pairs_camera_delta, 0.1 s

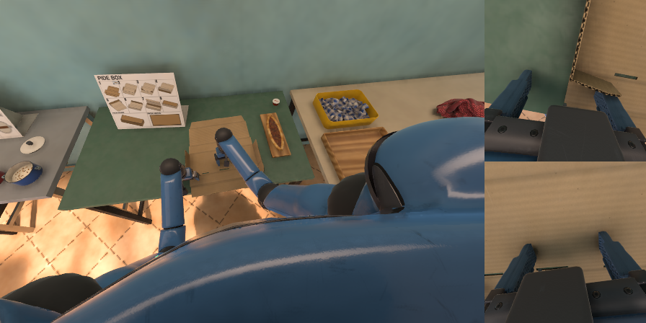R -80 -3 895, 0 47 88, 96 -24 13, 94. L -282 93 833, -4 31 95, 98 -17 9, 94. Base. Camera 799, 0 -48 -88

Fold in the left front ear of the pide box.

R: position x=+0 y=+8 z=+7 rotation rx=-0.4 ry=+0.1 rz=-0.7 grip=+1 | L: position x=+0 y=-1 z=+2 rotation rx=-0.5 ry=+0.2 rz=-0.1 grip=+1
